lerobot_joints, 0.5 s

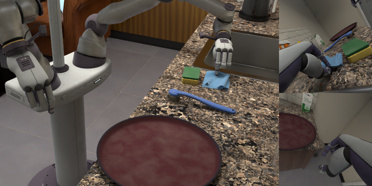R joints 18 9 86 -15 43 5, 481 -511 162, 3 13 -99, 93 -36 -2, 11, tips 16 28 137, 25 74 138, 5 36 98, -11 31 88. L joints 13 47 56 52 63 -96, 660 224 26, 24 -44 -86, -46 73 -50, 0, tips 18 -41 137, 23 -58 138, 5 -36 95, -11 -31 87. Camera 1149 -1034 694, -49 71 -51, 81 59 4
{"right_j1.pos": 18.4, "right_j2.pos": 8.9, "right_j3.pos": 85.5, "right_j4.pos": -14.9, "right_j5.pos": 43.3, "right_j6.pos": 5.4, "right_grip.pos": 10, "right_thumb_x.pos": 16.5, "right_thumb_y.pos": 28.0, "right_thumb_z.pos": 136.8, "right_index_x.pos": 24.5, "right_index_y.pos": 74.1, "right_index_z.pos": 137.9, "right_middle_x.pos": 5.5, "right_middle_y.pos": 36.1, "right_middle_z.pos": 98.3, "right_ring_x.pos": -10.9, "right_ring_y.pos": 30.7, "right_ring_z.pos": 88.4, "left_j1.pos": 12.7, "left_j2.pos": 47.5, "left_j3.pos": 55.5, "left_j4.pos": 52.0, "left_j5.pos": 62.9, "left_j6.pos": -96.0, "left_grip.pos": 0, "left_thumb_x.pos": 17.9, "left_thumb_y.pos": -41.2, "left_thumb_z.pos": 137.1, "left_index_x.pos": 23.0, "left_index_y.pos": -58.0, "left_index_z.pos": 137.8, "left_middle_x.pos": 5.5, "left_middle_y.pos": -35.5, "left_middle_z.pos": 95.2, "left_ring_x.pos": -10.9, "left_ring_y.pos": -30.5, "left_ring_z.pos": 86.5}

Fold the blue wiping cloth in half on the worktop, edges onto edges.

{"right_j1.pos": 7.3, "right_j2.pos": 8.2, "right_j3.pos": 95.8, "right_j4.pos": -23.6, "right_j5.pos": 35.9, "right_j6.pos": 17.9, "right_grip.pos": 10, "right_thumb_x.pos": 16.5, "right_thumb_y.pos": 28.1, "right_thumb_z.pos": 136.8, "right_index_x.pos": 24.3, "right_index_y.pos": 74.8, "right_index_z.pos": 138.4, "right_middle_x.pos": 5.5, "right_middle_y.pos": 36.2, "right_middle_z.pos": 98.4, "right_ring_x.pos": -10.9, "right_ring_y.pos": 31.0, "right_ring_z.pos": 88.3, "left_j1.pos": 12.1, "left_j2.pos": 47.7, "left_j3.pos": 55.2, "left_j4.pos": 51.9, "left_j5.pos": 62.5, "left_j6.pos": -95.5, "left_grip.pos": 1, "left_thumb_x.pos": 16.9, "left_thumb_y.pos": -34.2, "left_thumb_z.pos": 137.2, "left_index_x.pos": 24.0, "left_index_y.pos": -68.0, "left_index_z.pos": 138.8, "left_middle_x.pos": 5.5, "left_middle_y.pos": -36.6, "left_middle_z.pos": 98.1, "left_ring_x.pos": -10.9, "left_ring_y.pos": -30.5, "left_ring_z.pos": 88.6}
